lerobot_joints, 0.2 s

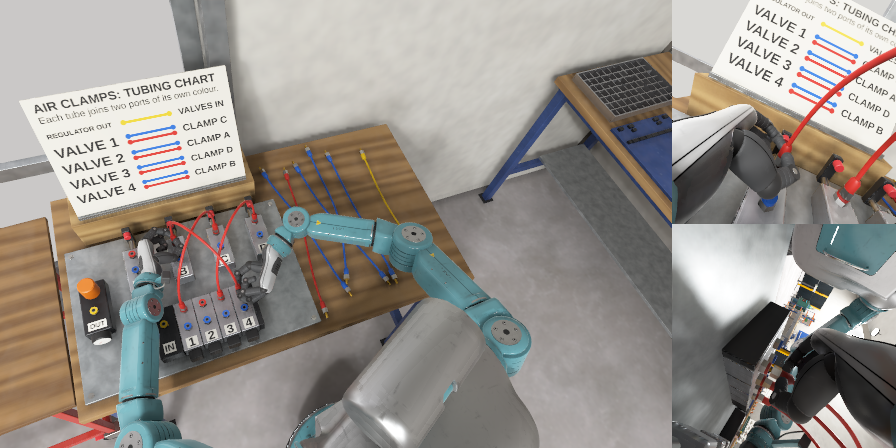R joints 82 9 -82 59 -34 62 17, 524 132 82, 27 89 -36, -95 30 2, 1, tips 18 36 106, 18 57 107, 7 45 62. L joints 61 39 -52 71 88 -15 42, 722 195 78, 35 -86 -36, -93 -35 -8, 1, tips 19 -35 106, 19 -58 107, 7 -45 63. Torso joints 235. Base. Camera 117 244 1125, 37 -35 -86, -52 -84 12
{"right_j1.pos": 82.0, "right_j2.pos": 9.2, "right_j3.pos": -81.7, "right_j4.pos": 59.3, "right_j5.pos": -34.1, "right_j6.pos": 62.0, "right_j7.pos": 16.8, "right_grip.pos": 1, "right_thumb_x.pos": 17.8, "right_thumb_y.pos": 35.7, "right_thumb_z.pos": 105.6, "right_index_x.pos": 18.5, "right_index_y.pos": 57.4, "right_index_z.pos": 107.1, "right_middle_x.pos": 6.6, "right_middle_y.pos": 45.2, "right_middle_z.pos": 62.4, "left_j1.pos": 60.7, "left_j2.pos": 39.0, "left_j3.pos": -51.6, "left_j4.pos": 71.0, "left_j5.pos": 88.3, "left_j6.pos": -15.1, "left_j7.pos": 42.2, "left_grip.pos": 1, "left_thumb_x.pos": 19.2, "left_thumb_y.pos": -35.3, "left_thumb_z.pos": 105.8, "left_index_x.pos": 19.1, "left_index_y.pos": -57.6, "left_index_z.pos": 107.2, "left_middle_x.pos": 6.6, "left_middle_y.pos": -45.4, "left_middle_z.pos": 62.8, "t1.pos": 234.8, "forward.pos": 0.0, "left.pos": 0.0, "turn_left.pos": 0.0}

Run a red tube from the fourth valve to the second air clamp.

{"right_j1.pos": 81.3, "right_j2.pos": 8.5, "right_j3.pos": -82.0, "right_j4.pos": 57.8, "right_j5.pos": -34.4, "right_j6.pos": 62.4, "right_j7.pos": 15.8, "right_grip.pos": 0, "right_thumb_x.pos": 21.1, "right_thumb_y.pos": 54.3, "right_thumb_z.pos": 94.6, "right_index_x.pos": 22.5, "right_index_y.pos": 39.4, "right_index_z.pos": 95.7, "right_middle_x.pos": 6.6, "right_middle_y.pos": 45.2, "right_middle_z.pos": 62.3, "left_j1.pos": 59.8, "left_j2.pos": 38.3, "left_j3.pos": -51.4, "left_j4.pos": 69.9, "left_j5.pos": 89.8, "left_j6.pos": -15.3, "left_j7.pos": 39.9, "left_grip.pos": 1, "left_thumb_x.pos": 20.2, "left_thumb_y.pos": -52.1, "left_thumb_z.pos": 97.0, "left_index_x.pos": 22.5, "left_index_y.pos": -39.3, "left_index_z.pos": 94.0, "left_middle_x.pos": 6.6, "left_middle_y.pos": -45.4, "left_middle_z.pos": 62.9, "t1.pos": 233.7, "forward.pos": 0.2, "left.pos": -0.3, "turn_left.pos": 0.0}
